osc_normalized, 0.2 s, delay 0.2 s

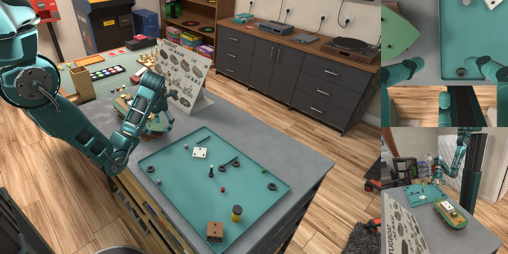R 437 114 994, 0 1 -100, -54 -84 -1, 64, tips 0 -41 152, 34 20 153, -35 20 153. Base. Camera 42 -527 1586, 52 58 -63, 75 -67 0

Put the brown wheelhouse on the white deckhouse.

[-0.070, -0.342, -0.028, 0.002, 0.001, -0.154, 0.12, 0.000, 0.000, 0.000, 0.000, 0.000, 0.000, 0.000, 0.000, 0.000, 0.000, 0.000, 0.000]
